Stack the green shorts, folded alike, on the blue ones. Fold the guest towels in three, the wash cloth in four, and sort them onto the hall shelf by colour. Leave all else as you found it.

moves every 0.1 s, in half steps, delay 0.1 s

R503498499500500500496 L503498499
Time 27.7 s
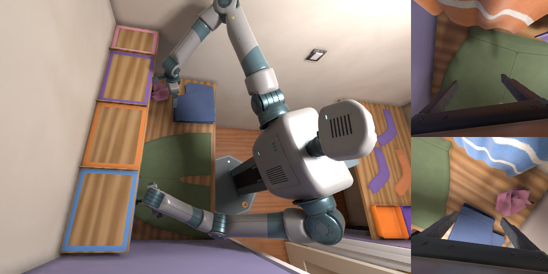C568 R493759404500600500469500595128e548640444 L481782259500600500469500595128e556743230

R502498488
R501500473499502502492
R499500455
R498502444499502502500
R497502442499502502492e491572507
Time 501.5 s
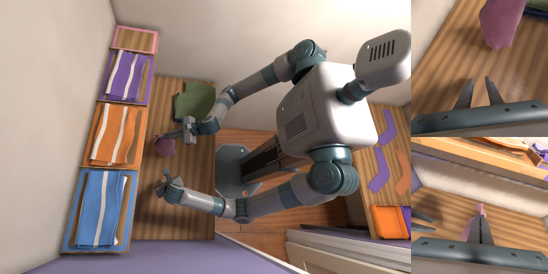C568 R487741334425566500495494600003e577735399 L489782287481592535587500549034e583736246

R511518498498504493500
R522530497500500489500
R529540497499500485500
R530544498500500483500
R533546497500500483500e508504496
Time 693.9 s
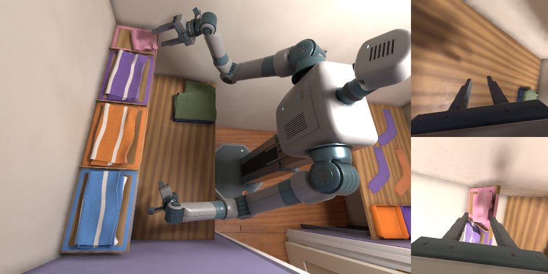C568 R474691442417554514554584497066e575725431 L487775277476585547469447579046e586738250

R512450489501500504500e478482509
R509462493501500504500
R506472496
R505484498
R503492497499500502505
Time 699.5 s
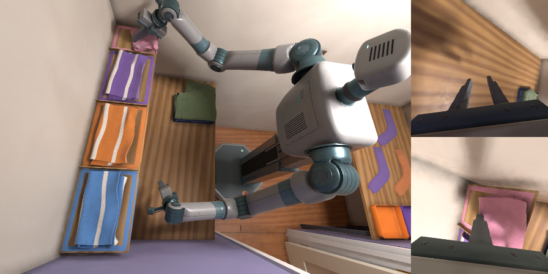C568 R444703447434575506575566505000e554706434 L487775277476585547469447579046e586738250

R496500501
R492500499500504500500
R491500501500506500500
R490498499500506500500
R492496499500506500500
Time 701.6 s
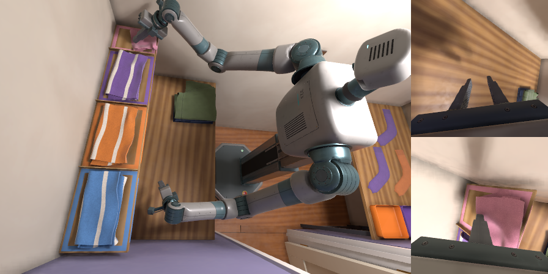C568 R444704447434575507575566505000e555707433 L487775277476585547469447579046e586738250

hold
hold
hold
R503504499
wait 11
R500504500
R498504499501502498500
R494504500
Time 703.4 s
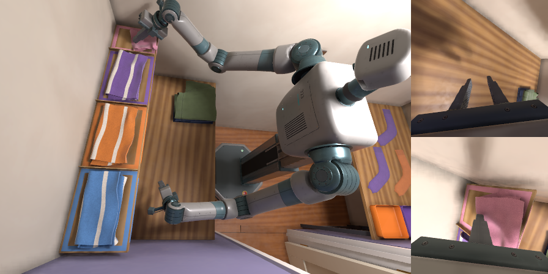C568 R444704447434574507575566505000e555707433 L487775277476585547469447579046e586738250

R490502499501504498500
R487502500501504498500
R487504500500506500500
R487502500500506500500
R490502499
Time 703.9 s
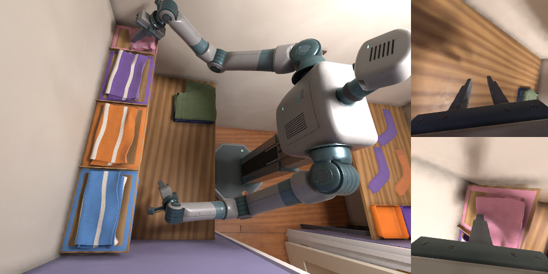C568 R442704447434575510575566503000e553706432 L487775277476585547469447579046e586738250

hold
R498502499500502500500
R501502498
hold
hold
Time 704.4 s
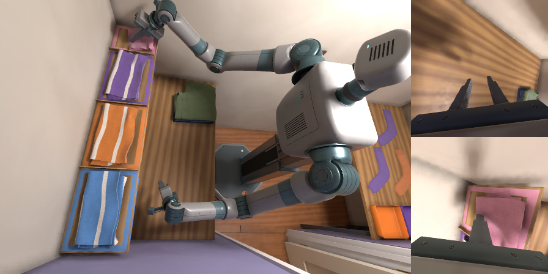C568 R441704447434575511575566501000e552705431 L487775277476585547469447579046e586738250

R501504498
R498504499
R496504499
R492504499
R487504502500502500500
R486504504
R484504503501504498500
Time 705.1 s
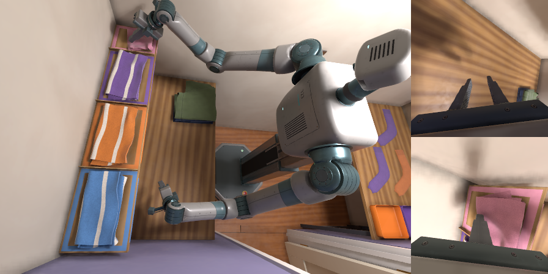C568 R439704447434574511575566501000e551704431 L487775277476585547469447579046e586738250

R484502503
R483502505
R485502505500502500500
R486502504
R489502502500502500500
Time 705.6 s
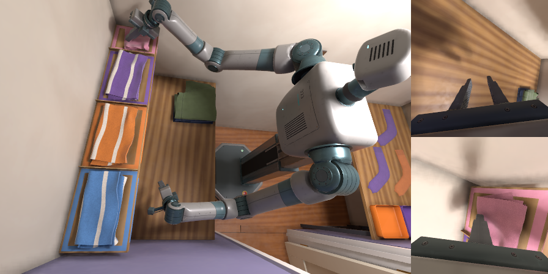C568 R436704448435575512575566500000e549702430 L487775277476585547469447579046e586738250

R491502501500502500500
hold
hold
hold
R501498498497500501500
R501492498496498501500
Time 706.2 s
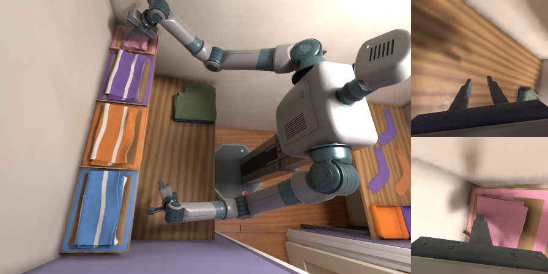C568 R433704449435575513575566499000e548701429 L487775277476585547469447579046e586738250

R501484498491496501500
R503476499490496503500
R504470499494496506500
R508468501497498509500
R511470500499500510500
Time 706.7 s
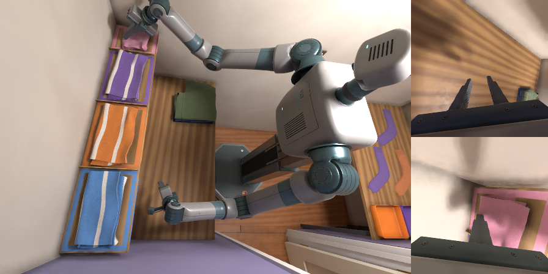C568 R433702448434575508575567497000e547699430 L486775277476585547469447579046e586738250

R513472498501502509500
R516474497501502509500
R518474496501502509500
R518478498502500507500
R515482499502500507500
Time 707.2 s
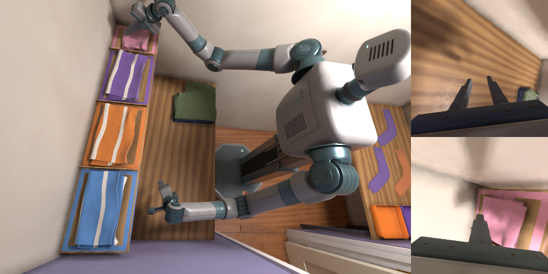C568 R436695448428569508569572496000e549702430 L487775277476585547469447579046e586738250

R511490500
hold
hold
hold
R510496495
R520496490
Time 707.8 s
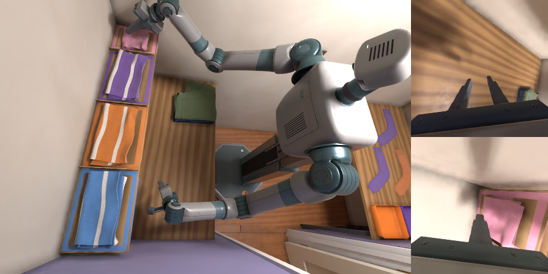C568 R438693448426567509567574497000e551704431 L487775277476585547469447579046e586738250

R535496485499498502500
R544494484
R549494481499496502500
R549494481499496502500
R547496481499496502500
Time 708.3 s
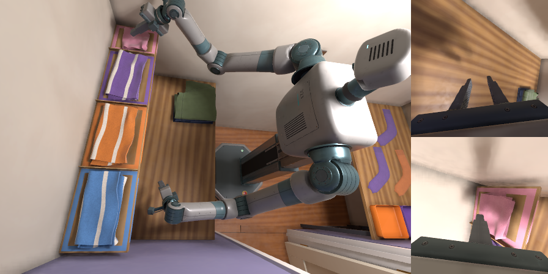C568 R445692445425566507566575497000e555708431 L487775277476585547469447579046e586738250

R546496482
R541498485497498501500
R534498489497498501500e517514506
R520498492
hold
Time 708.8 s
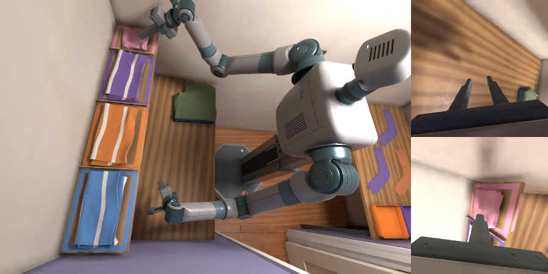C568 R454692442424565505565576498000e560713431 L487775277476585547469447579046e586738250

hold
hold
R518496496501500503514
R537494492502500507524
R559494483502500511500
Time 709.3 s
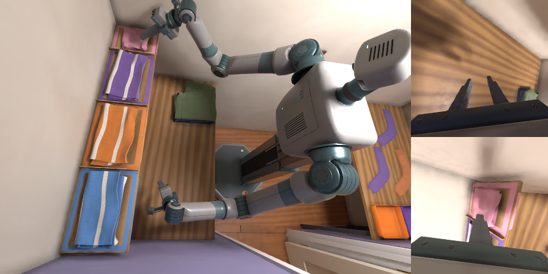C568 R455692441424565505565576498009e561714431 L486775277476585547469447579046e586738250

R574494475502502513514
R574492471501502515500
R567494466501502515507
R554500460
R546508453501500504506
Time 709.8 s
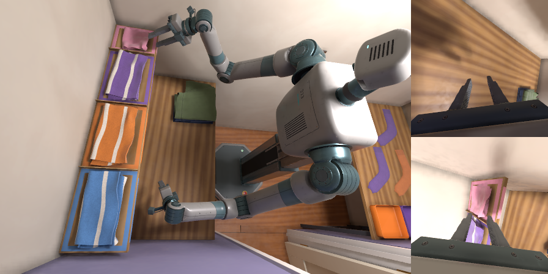C568 R470691436418556507556583499045e572724429 L487775277476585547469447579046e586738250

R539520444
R533532435500500500505
R530542428e537536456
R526544426500500500505e540534453
R522546425e538532452
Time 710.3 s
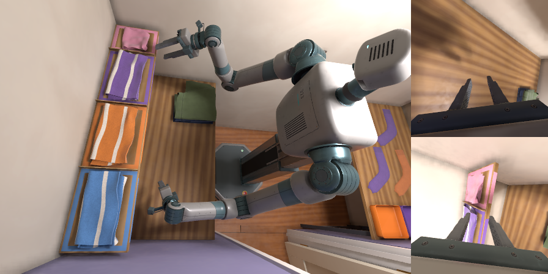C568 R478696424416555507555584499056e579732421 L486775277476585547469447579046e585738250

R519546428503498499500
R516544429503496497500
R516542431504496495504
R514542431505496493500
R514542431506496494500
